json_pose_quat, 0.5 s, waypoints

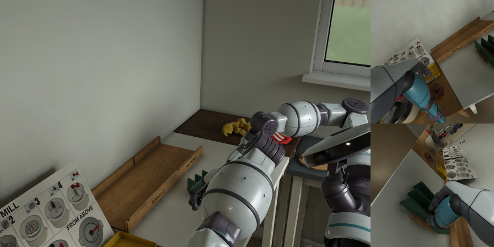R 580 -260 931, 32 -11 -94, 31 95 -1, 16, tips 21 40 153, 30 76 155, 6 76 155. L 471 164 1089, -1 0 -100, -100 0 1, 119, tips 21 14 152, 30 -130 154, 6 -130 154. Base. Camera 140 1116 1803, 39 -83 -41, -90 -43 1
{"right": {"position": [0.580, -0.260, 0.931], "rotation": [0.171, 0.155, 0.973, -0.030], "gripper": 0.016, "thumb": [0.021, 0.040, 0.153], "index": [0.030, 0.076, 0.155], "middle": [0.006, 0.076, 0.155]}, "left": {"position": [0.471, 0.164, 1.089], "rotation": [0.002, 0.707, -0.707, -0.002], "gripper": 0.119, "thumb": [0.021, 0.014, 0.152], "index": [0.030, -0.130, 0.154], "middle": [0.006, -0.130, 0.154]}, "base": [0.000, 0.000, 0.000]}

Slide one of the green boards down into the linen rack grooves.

{"right": {"position": [0.581, -0.258, 0.902], "thumb": [0.022, 0.039, 0.153], "middle": [0.006, 0.077, 0.155]}}
